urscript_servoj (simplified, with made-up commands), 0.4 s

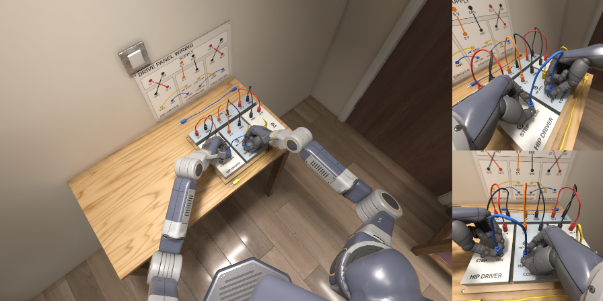R joints 56 55 -79 83 67 -47 29, 587 -170 68, 1 56 -83, 100 -1 1, 0, tips 15 37 124, 16 57 126, 6 45 63, -10 42 56, -22 41 51. L joints -3 40 -30 71 35 -57 24, 583 -97 69, -9 -54 -84, -96 26 -6, 0, tips 16 -35 124, 16 -56 125, 6 -45 63, -10 -43 56, -22 -42 51. Torso joints 553. Base. Camera 156 30 957, 44 -12 -89, -33 -94 -3
right: servoj([0.9779, 0.9524, -1.3852, 1.4449, 1.1767, -0.8230, 0.5055])
right: rq_move(255)
right: set_thumb([0.015, 0.037, 0.124])
right: set_index([0.016, 0.057, 0.126])
right: set_middle([0.006, 0.045, 0.063])
right: set_ring([-0.010, 0.042, 0.056])
right: set_little([-0.022, 0.041, 0.051])
left: servoj([-0.0484, 0.6897, -0.5174, 1.2317, 0.6144, -0.9958, 0.4178])
left: rq_move(255)
left: set_thumb([0.016, -0.035, 0.124])
left: set_index([0.016, -0.056, 0.125])
left: set_middle([0.006, -0.045, 0.063])
left: set_ring([-0.010, -0.043, 0.056])
left: set_little([-0.022, -0.042, 0.051])
set_torso([0.553])
set_base([0.000, 0.000, 0.0000])

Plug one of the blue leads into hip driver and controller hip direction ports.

right: servoj([0.9807, 0.9386, -1.4148, 1.4118, 1.1874, -0.7934, 0.4742])
right: set_thumb([0.021, 0.077, 0.100])
right: set_index([0.025, 0.015, 0.098])
right: set_middle([0.006, 0.045, 0.062])
right: set_ring([-0.010, 0.043, 0.057])
left: servoj([-0.0493, 0.6687, -0.5195, 1.1995, 0.6188, -0.9635, 0.3911])
left: set_thumb([0.021, -0.076, 0.101])
left: set_index([0.025, -0.016, 0.100])
left: set_ring([-0.011, -0.043, 0.056])
left: set_little([-0.021, -0.041, 0.052])
set_torso([0.551])
set_base([0.000, 0.000, -0.0001])
